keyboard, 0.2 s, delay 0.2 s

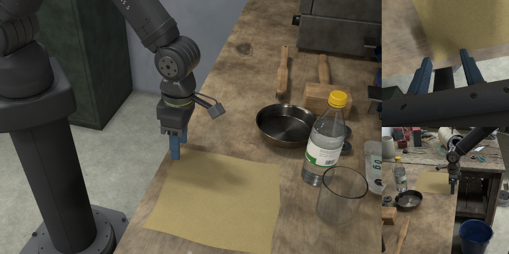R -30 584 655, -1 100 -2, -25 -2 -97, 49. Camera 608, 0 63 78, 100 1 0

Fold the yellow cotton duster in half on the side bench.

> f2
